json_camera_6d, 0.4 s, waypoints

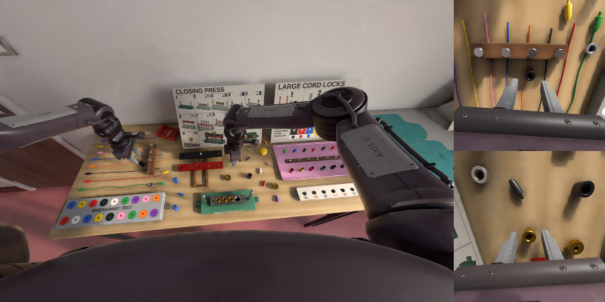R 33 43 770, 0 55 83, 9 83 -55, 39. L -422 30 730, 0 55 83, 9 83 -55, 38. Base. Head -2 56. Camera 695, 0 -55 -83
{"right": {"position": [0.033, 0.043, 0.770], "rotation": [0.996, -0.072, 0.046, 0.086, 0.829, -0.552], "gripper": 0.039}, "left": {"position": [-0.422, 0.030, 0.730], "rotation": [0.996, -0.076, 0.049, 0.090, 0.831, -0.550], "gripper": 0.038}, "base": [0.000, 0.000, 0.000], "head": [-0.028, 0.981]}

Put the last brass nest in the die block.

{"right": {"position": [0.033, 0.043, 0.771], "rotation": [0.997, -0.066, 0.046, 0.080, 0.829, -0.553], "gripper": 0.000}, "left": {"position": [-0.422, 0.030, 0.730], "rotation": [0.996, -0.075, 0.050, 0.090, 0.830, -0.550], "gripper": 0.038}, "base": [0.000, 0.000, 0.000], "head": [-0.030, 0.981]}
